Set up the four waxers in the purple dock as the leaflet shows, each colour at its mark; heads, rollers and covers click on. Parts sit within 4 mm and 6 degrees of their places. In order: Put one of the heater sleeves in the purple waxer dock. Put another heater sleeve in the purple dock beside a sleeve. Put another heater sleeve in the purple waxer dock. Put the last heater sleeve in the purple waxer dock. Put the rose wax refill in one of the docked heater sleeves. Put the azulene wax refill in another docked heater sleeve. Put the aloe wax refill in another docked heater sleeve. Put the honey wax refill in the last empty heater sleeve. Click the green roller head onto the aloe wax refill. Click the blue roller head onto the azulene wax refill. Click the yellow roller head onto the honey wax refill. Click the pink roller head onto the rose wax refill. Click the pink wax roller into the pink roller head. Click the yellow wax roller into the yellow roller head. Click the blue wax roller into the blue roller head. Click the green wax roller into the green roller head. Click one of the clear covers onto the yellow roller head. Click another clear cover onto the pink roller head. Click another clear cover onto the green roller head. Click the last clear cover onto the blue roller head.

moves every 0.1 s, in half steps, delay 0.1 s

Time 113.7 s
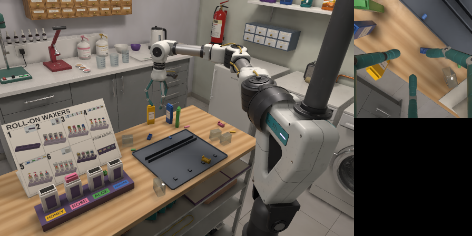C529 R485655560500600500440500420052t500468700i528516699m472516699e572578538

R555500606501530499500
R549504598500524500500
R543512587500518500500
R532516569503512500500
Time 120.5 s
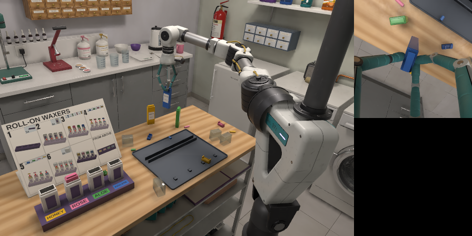C529 R492639575499600501428500430012t500478699i508504697m500506698e574577538

R464488384501462499500e483508501
R466492383501462499500
R466492383500462500500i483487491m516476487
R466494383500460500500
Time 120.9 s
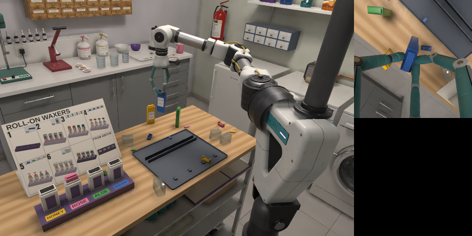C529 R486637555500600503445502416011t500478699i508504697m500506698e573578538

R467494381499460499500
R467492381501460499500t500524492i484487492m516475488
R467492381501462499500
R468492383501462499500
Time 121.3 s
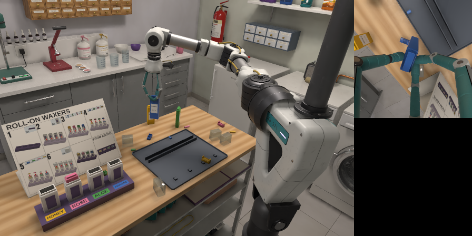C529 R479636535500600503467503405011t500478699i508504696m500505698e567578537

R468492383500462500500
R468490383500462500500m514475488
R468490383500462500500
R466490383501460499500
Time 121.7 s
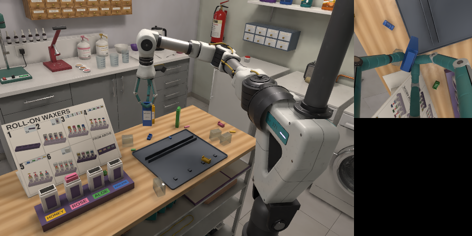C529 R472635514499600504491504400011t500478699i508504696m500505698e556579536

R466492383501460499500i485488493m514474488
R467492384501462499500
R467492384500462500500
R467490384501462501500e420504466
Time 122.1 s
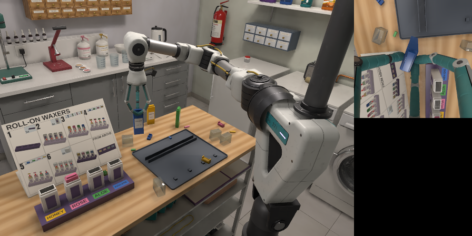C529 R465634493499600505516505401011t500477699i507504697m499505698e541581532

R467492384501462501500e417500460
R466492386503462500500
R466498391500468500500i486488493m513474488
R465506401500476500500
